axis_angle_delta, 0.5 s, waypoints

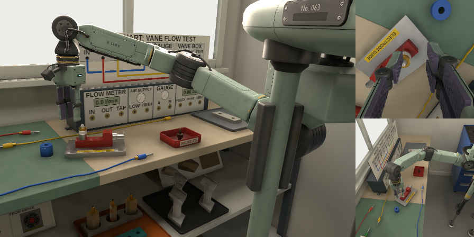R 544 542 126, -1 0 -100, 67 74 0, 33. Base. Camera -348 444 392, 92 -24 -30, -24 -97 5

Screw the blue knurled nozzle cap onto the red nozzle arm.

position: -0.9 6.1 -1.5; rotation: 0.00 -0.01 1.00 20.4; gripper: 5.0
base: 0.0 0.0 0.0
